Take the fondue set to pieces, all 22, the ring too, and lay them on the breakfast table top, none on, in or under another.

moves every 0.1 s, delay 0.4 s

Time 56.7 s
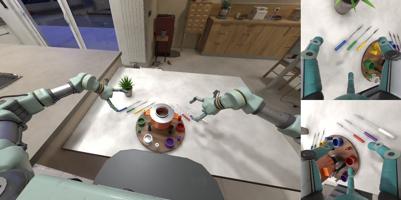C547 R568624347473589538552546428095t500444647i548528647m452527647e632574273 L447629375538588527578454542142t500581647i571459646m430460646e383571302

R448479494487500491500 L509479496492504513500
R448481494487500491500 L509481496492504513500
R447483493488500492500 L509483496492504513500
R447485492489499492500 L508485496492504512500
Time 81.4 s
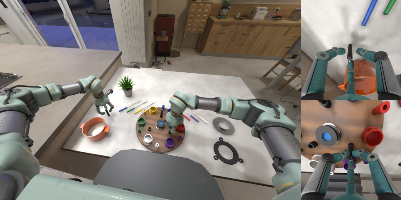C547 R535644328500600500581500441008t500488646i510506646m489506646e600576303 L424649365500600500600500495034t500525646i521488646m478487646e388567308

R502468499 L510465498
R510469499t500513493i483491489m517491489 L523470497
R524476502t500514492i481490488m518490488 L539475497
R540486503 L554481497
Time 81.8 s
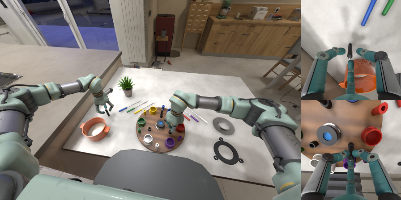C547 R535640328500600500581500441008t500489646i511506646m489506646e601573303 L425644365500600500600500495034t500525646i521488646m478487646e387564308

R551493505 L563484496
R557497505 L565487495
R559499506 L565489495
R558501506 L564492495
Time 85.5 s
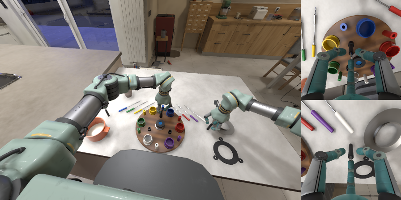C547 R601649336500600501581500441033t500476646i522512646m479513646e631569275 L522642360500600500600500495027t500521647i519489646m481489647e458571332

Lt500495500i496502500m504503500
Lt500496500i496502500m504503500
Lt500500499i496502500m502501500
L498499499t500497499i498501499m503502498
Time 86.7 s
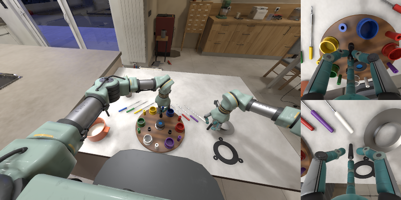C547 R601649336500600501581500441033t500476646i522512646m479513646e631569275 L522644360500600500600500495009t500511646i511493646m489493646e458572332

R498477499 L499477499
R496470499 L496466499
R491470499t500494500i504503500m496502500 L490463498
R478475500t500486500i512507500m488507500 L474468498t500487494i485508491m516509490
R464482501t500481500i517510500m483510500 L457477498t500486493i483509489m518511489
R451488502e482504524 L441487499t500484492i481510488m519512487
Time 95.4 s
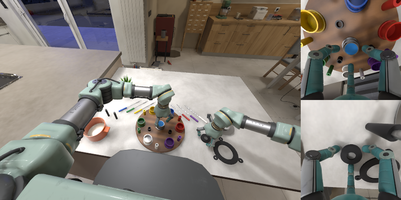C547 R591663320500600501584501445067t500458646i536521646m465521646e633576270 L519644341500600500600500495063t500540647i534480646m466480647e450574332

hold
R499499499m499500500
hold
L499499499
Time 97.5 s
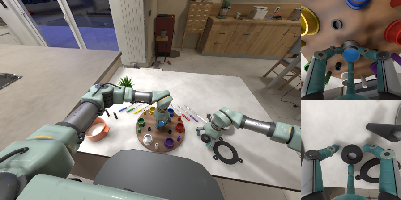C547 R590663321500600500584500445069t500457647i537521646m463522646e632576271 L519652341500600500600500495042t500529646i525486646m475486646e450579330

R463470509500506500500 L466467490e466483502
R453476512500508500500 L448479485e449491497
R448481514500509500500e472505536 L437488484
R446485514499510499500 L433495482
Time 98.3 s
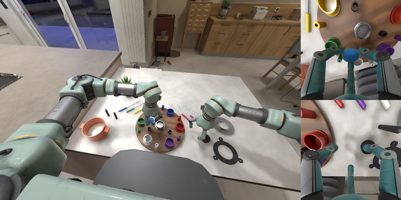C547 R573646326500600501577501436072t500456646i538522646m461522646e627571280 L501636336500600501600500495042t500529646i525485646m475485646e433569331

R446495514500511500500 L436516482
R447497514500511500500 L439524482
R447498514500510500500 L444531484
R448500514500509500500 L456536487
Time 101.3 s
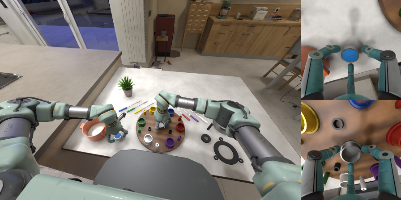C547 R519654340500600500550500413057t500464647i532519646m468518646e581584308 L452658323500600500600500495062t500539646i533481646m466480647e388576305

Rt500515494i480489492m519489492
R501497499t500515495i480489492m519489492
R501488499e500497501
R503477498e504491502
R510466493
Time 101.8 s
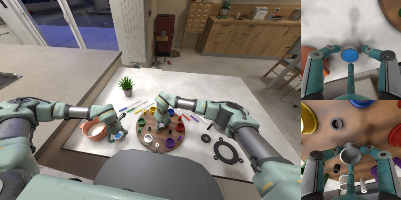C547 R519656341500600500550500413049t500468646i528517646m472516646e581585308 L452658323500600500600500495062t500539646i533481646m466480647e388576305

R520461487
R534465477
R546474470
R553485464
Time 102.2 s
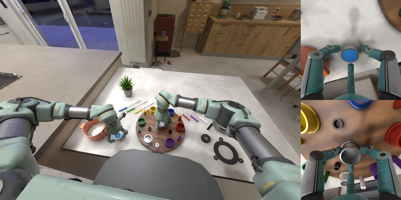C547 R520650340500600500550500413048t500468646i528517646m472516646e583583308 L452658323500600500600500495062t500539646i533481646m466480647e388576305

R556492463
R556497462
R556501462
R555506462
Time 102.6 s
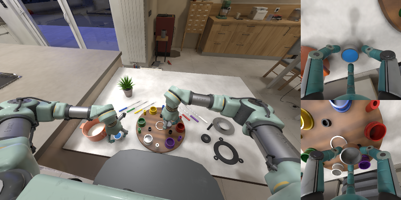C547 R534640331500600501550501413048t500468646i528517646m472516646e599576303 L452658323500600500600500495062t500539646i533481646m466480647e388576305

R555510463i482488492m519490492
R555514464
R553519465
R550526467
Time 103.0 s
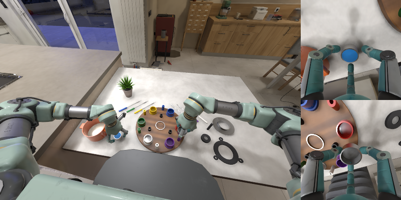C547 R554640318500600501550501413048t500468646i528517646m472516646e618575290 L451658323500600500600500495062t500539646i533481646m466480647e387576305

R543532470
R531534479
R517533488t500511497i486491495m514493495
R507525495t500504499i495497499m505497499
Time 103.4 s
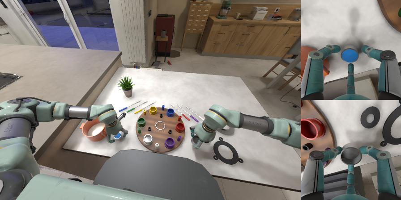C547 R572647306500600500550501413048t500468646i528516645m473516646e633576272 L451658323500600500600500495062t500539646i533481646m466480647e387576305

R502516498t500499500i501500500m499500500
Rt500498500i502501500m498501500
R499501499t500497500i502502500m497502500
Rt500496500i503502500m497502500
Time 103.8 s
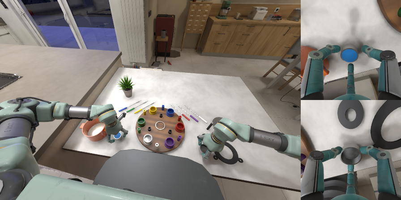C547 R581659301500600500550500413049t500467646i529516646m472516646e636579263 L451658323500600500600500495062t500539646i533481646m466480647e387576306

Rt500493500i506504500m493504500
hold
hold
Ri502501501
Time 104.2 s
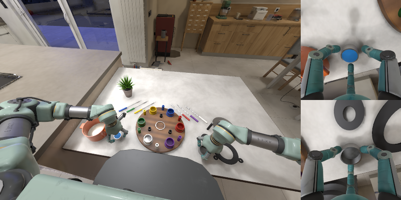C547 R581661301500600500550500413056t500464646i531518646m469518646e636580262 L451658323500600500600500495062t500539646i533481646m466480647e387576306

R499499499t500499501m499501501
R499499500
hold
hold
hold
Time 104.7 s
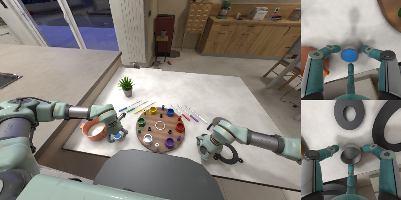C547 R581661301500600500550500413069t500458646i537521647m463521646e636580262 L451658323500600500600500495062t500539646i533481646m466480647e387576306

R499489499 L500486499
R498479499 L503475502t500503500i503498500m497499500
R494470500500502500500 L514467511
R487469501500504500500t500501500i499500500 L526469521m498499500
R474470504500507500500 L539474532
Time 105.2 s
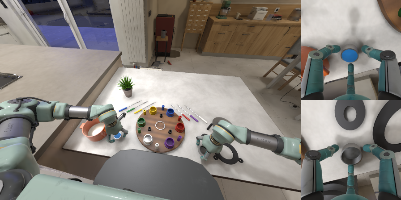C547 R581661301500600500550500413069t500457647i537521647m463522647e636581263 L451658323500600500600500495062t500539646i533481646m466480647e387576306

R463474507500510500500 L546479539
R455478508500512500500 L550484543
R451482509500514500500 L551487543
R449485508500514500500 L551488543
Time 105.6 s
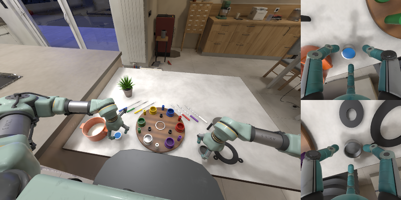C547 R579653301500600500548500412069t500457647i537521647m463522647e636577264 L455649326500600500600500495067t500541646i536479646m464480647e390572309

R449488508500515500500 L551490542
R449490509500515500500 L551492543
R448492509500515500500 L551494543
R449496509500513500500 L551497543
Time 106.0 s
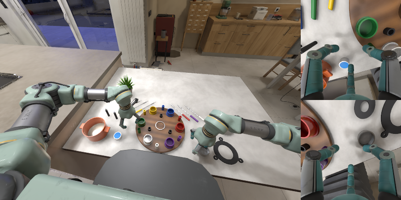C547 R562644304500600501533501406068t500458647i536522647m463522647e625579280 L474643342500600500600500495067t500541646i536479646m464479647e411570324

R452499508500511500500 L549500541
R462505506500508500500 L541505534
R473508504500506500500e476504514 L531508525
R486507501e488501507 L517508514
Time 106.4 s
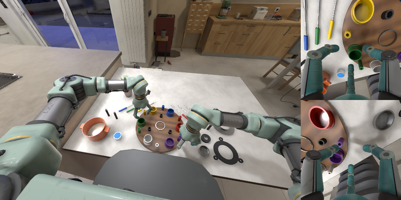C547 R544641308500600500516500401068t500458647i536522647m463522647e610583293 L492641358500600499600500495067t500541646i536479646m464479647e432568331

Re496499503
L501500500
hold
R500499499
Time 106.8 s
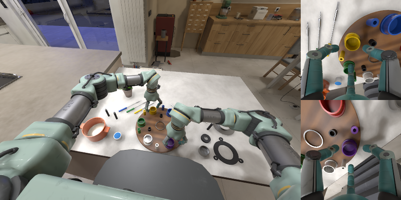C547 R531643310501600500506500400068t500458647i536522647m463522647e600585299 L506643370500600499600500495067t500541646i536479646m464479647e449570332

hold
hold
L499499499
hold
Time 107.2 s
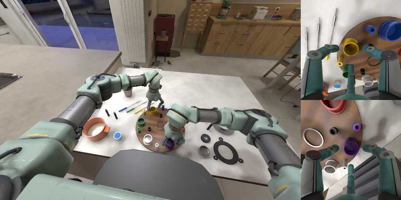C547 R531644310500600500505500400068t500458647i536521647m463522647e599585300 L508644371500600500600500495067t500541646i536479646m464479647e450570332

hold
R500508499 L499508499
R500517499t500505500i496497500m504498500 L499516498t500496500i497502500m504502500
R500524499t500506500m505497500 L499524498t500495500i496502500
R500524499t500509500i492495500m508495500e500510495 L499523499t500492500i493504500m508504500
R500518499t500505500i493496500m508495500e500506497 L499518499t500489500i490506500m510506500
R500511499t500506498i493496498m507496498e500503499 L499510499t500498500i498501500m503502500
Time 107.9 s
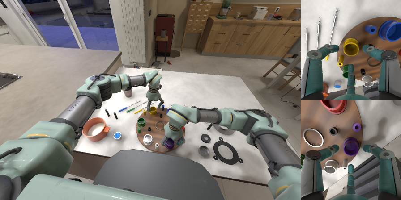C547 R531645310500600500505500400068t500458647i536521647m463522647e599587299 L507645371500600500600500495067t500541646i536479646m464479647e450572332

Rt500504500i497498500m503498500 L499504498t500494498i492505498m509505497
Rt500503499i497498499m503498499 Lt500489496i486508495m515508494
Rt500508498i489494497m510494497 Lt500484494i481511492m519511491
Rt500514495i481489492m518490492
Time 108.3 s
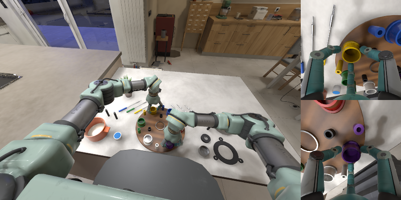C547 R531653310500600500505500400052t500467647i530517647m470517647e599590297 L507653371500600500600500495051t500533647i530483646m471483647e451575331

Rt500516494i479488491m520488491 Lt500486495
R499498499m520489491 L500497499
R499492499i481489491 L500488499
R500483499 L499477498m517510493
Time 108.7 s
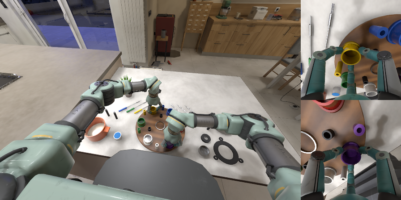C547 R531654310500600500505500400044t500470646i526515646m474515646e599590297 L507654371500600500600500495044t500530646i526485646m475486646e451576331

R502472498 L493463496500498500500
R506466496500501500500 L484457493500494500500
R518467493500502500500 L467460488500490500500
R530474489500503500500 L453472482500487500500
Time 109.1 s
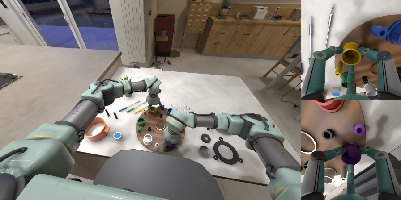C547 R531653310500600500505500400042t500471646i525515646m475514646e599589298 L507652371500600500600500495043t500530646i526485646m475486645e451574331

R542486486500504500500 L442487478499484500500e439500490
R547498484500504500500 L440500477499483500500e439506485
R547513484500505500500 L440512477499482500500e443513481
R542525485500504500500 L443521479500483500500
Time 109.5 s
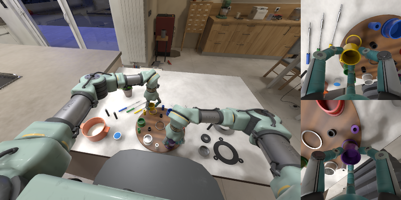C547 R534642309500600500504500400042t500471646i525515646m475514646e605582297 L500639368500600501600500503043t500530645i526485646m475486645e438566332

R532534488499504499500 L450532481500484500500
R522537492500503499500 L458539484500486500500
R511533496 L472541489499489501500
R505525498t500511496i485491494m515493494 L484536494500493500500t500490497i487507495m513508495
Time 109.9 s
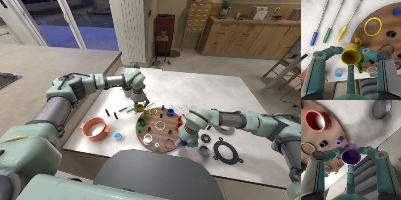C547 R551643304500600501499501400042t500471646i525515646m475514646e620582285 L479640361500600500597500523043t500530645i526485646m475486645e416570326

R501516499500501500500t500504499i495497499m505497499 L495525497t500497499i495502499m504503499
R500510499t500499500i501500500m499500500 L498515498500499500500t500501500i501500500m499500500
Rt500498500i502501500m498501500 L500505499t500502500i502499500m498499500
Rt500497500i502501500m497502500 Lt500503500i503499500m498498500
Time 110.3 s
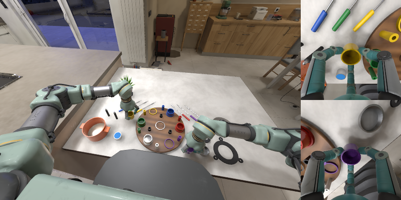C547 R558655302500600500495500400042t500471646i525515646m475514646e623587278 L466653356500600500592500539043t500530646i526485646m475486645e408578320

Rt500496500i503502500m497502500 Lt500504500i503498500m497498500
Rt500492500i507504500m494504500 L500499499t500506500i506497500m494496500
Rt500494500 Li505497500
Rm496503500 Lt500504501m496497501
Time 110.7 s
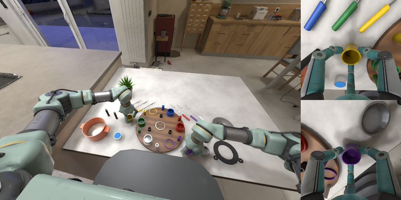C547 R558659302500600500494500400046t500469646i527516646m473515646e623589277 L465659356500600500591500541047t500532646i528484646m473485646e408580319

R500495499 L500495499
R500483499 L500483499
R499469503500498500500 L502469498501498500500i501499501m499500500
R497460514500494500500 L510461494501492500500
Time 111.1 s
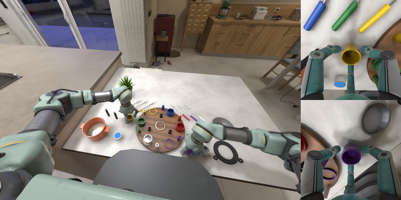C547 R558659302500600500494500400061t500461646i534519647m467519646e623589278 L465659356500600500591500540060t500538646i533481646m467481646e408580319

R494460528500488500500t500497500i502501500m498501500 L519461489500485500500t500502500i502498501m498499500
R491467544500483500500 L529469485500480500500i502499500
R489475555500479500500 L534477484499478500500
R487484562500478500500 L537485482500478500500
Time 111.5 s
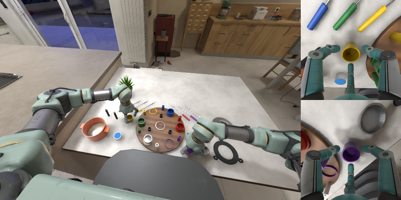C547 R558653302500600500496500400063t500461646i535520647m466520646e623584280 L465653356500600500591500542064t500540647i535480646m466480647e407576320

R487492560500479500500 L537491482500479500500
R490503549501484500500 L533501483500482500500
R493509533501489500500 L525507486500486500500
R497508517501494500500 L514506491
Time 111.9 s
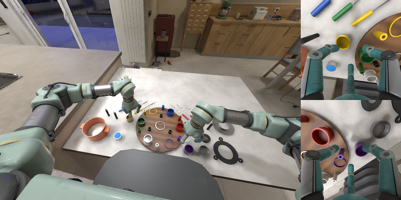C547 R555642318500600500516500401067t500458646i536521647m464521646e617575291 L475643351500600500579500562068t500542647i536479647m464479647e412574324

L506502495500497500500
R500500500
hold
hold
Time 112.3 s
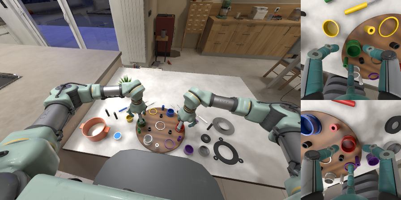C547 R552643334500600500534500406067t500458646i536521646m464521646e611574296 L485643346500600500565500576068t500542647i537479647m464479647e419577325

hold
R500507499 L500508500
R500516499t500504500i496498500m503498500 L500517500t500496500i496502500m504502500
R500524498m504498500 L500524499t500495500i495502500m505503500
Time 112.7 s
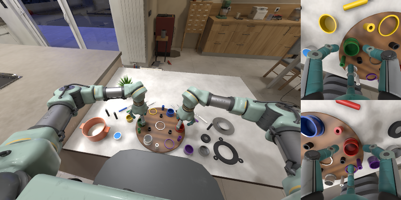C547 R551644336500600500536500407067t500458646i536521647m464521646e609574297 L487644345500600500563500578068t500542647i537479647m464479647e420578325

R500524499t500508500i493496500m507496500 L500524499t500491500i492504500m508505500
R500518499t500511500i490494500m510494500 L500518499t500494500i495503500m504503500
R500511499t500501500i497499500m502499500 L500511499t500494499i493504498m507504498
Rt500506498i491495497m509495497 L500504499t500497500i497502500m503502500
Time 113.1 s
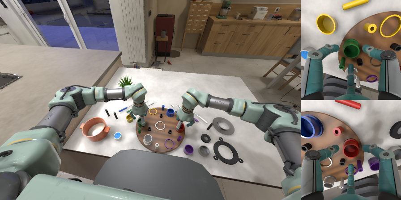C547 R551649336500600500536500407062t500461646i534520647m466520646e609577297 L487649346500600500563500578062t500539647i534480647m467481647e421580325

Rt500511496i484491494m515491494 Lt500495500i496502500m501500500
Rt500516495i479488491m520488492 Lt500499500i499501500m502501500
Ri481489492 Lt500493497i491505496m510506496
Lt500487495i484510493m518511492
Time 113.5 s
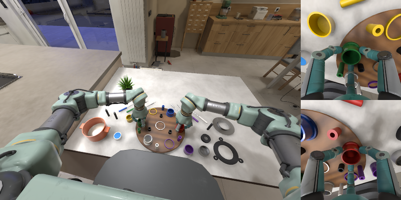C547 R551654336500600500536500407048t500467646i528516646m472516646e608580296 L487654346500600500563500578048t500532646i527484646m472484646e421584324

Lt500484494i481511492m521513491
Rm518490492 Lm520512491
R500493499 L500493499
R500483499 L500484499
R504475496500502500500 L496476497
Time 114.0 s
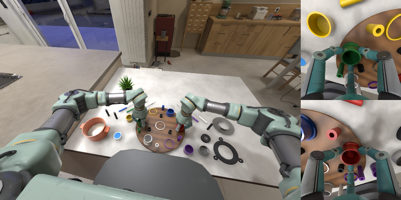C547 R551654336500600500536500407044t500469646i526515646m474515645e608580296 L487654346500600500563500578045t500530646i526485645m473484646e421584324

R512475489500506500500 L488472494
R522484481500512500500 L474479488500501500500e474491493
R531496474500518500500 L459489482500502500500
R535507471500522500500 L451506478500503500500
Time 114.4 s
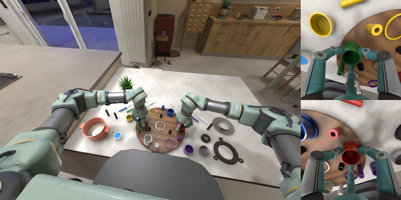C547 R552650335500600500535500406044t500469646i526515646m474515645e609578296 L487650345500600500563500578044t500530646i525486645m474484646e420581324

R536516470500523500500 L450520478500503500500
R530522474500520500500 L461529483500503500500
R523527481499516500500 L476531489
R514525489500510500500t500507498i490495497m510495497 L490526495t500492498i490505497m510506497
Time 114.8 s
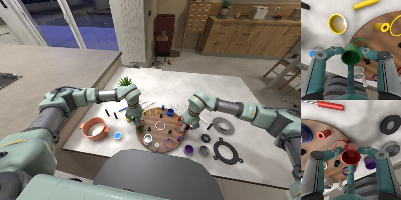C547 R561647328500600500517500402044t500469646i526515646m474515645e618577289 L475646341500600500565500576044t500530646i525486645m474484646e408578320

R507519495500505500500t500499500i499500500m501500500 L497518498t500501500i499500500m501500500
R502511498t500499500i501501500m499501500 L499510499t500502500i501499500m499499500
Rt500498500i502501500m498501500 L500503499500501500500t500503500i502499500m498499500
Rt500497500i503502500m497502500 L500500499t500503500i503498500m497498500
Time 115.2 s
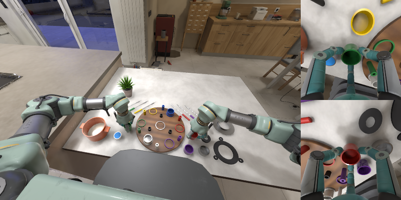C547 R570656321500600500496500400044t500469646i526515646m474515645e625582280 L465656337500600500567500575045t500530646i526485646m473484646e400583313

R499499498500500500500t500494500i506503500m494503500 Lt500506500i506496500m494497500
Ri506503500m494503500 Li506496500
Lt500504500
Ri502502500
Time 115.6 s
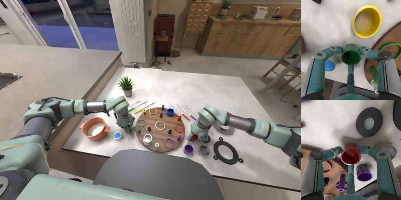C547 R571659321500600500495500400050t500466646i529516646m472516646e625584278 L464659336500600500567500574051t500534646i528484646m471483646e400584313

R500490499t500499501m499501501 L500492499
R500477499 L500482499
R496467506 L502472498
R490464514t500498500i502501500m499501500 L506467495t500502500i502499500m498499500
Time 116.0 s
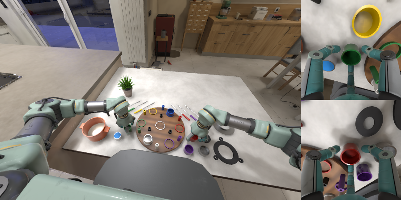C547 R570659321500600500495500400062t500461646i534519646m466519646e625584278 L464659336500600500567500574063t500539646i534480646m466480646e400584313

R480469527500499500500m498501500 L516468489t500503500
R473474539t500498500 L527471483
R467480548500498500500 L537477477
R465484551500498500500 L541481474
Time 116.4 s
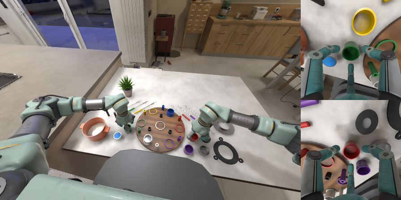C547 R569650323500600500495500400064t500460647i534520646m465520647e625579281 L465651336500600500567500574064t500540646i534480646m465480646e399580314

R464487552500498500500 L544486472
R464490551500498500500 L544489471
R464494551 L544494472
R464498551501498500500 L542498473
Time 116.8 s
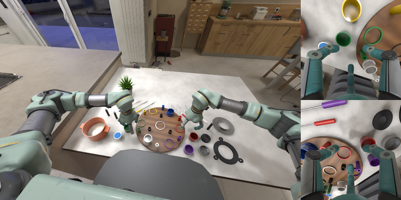C547 R559642338500600500497500400067t500458647i536521646m464521647e613575294 L476643329500600500567500574067t500542646i535479646m464479646e407578319

R469504544 L536504477
R476509533 L527509483
R486509519 L515509490
hold
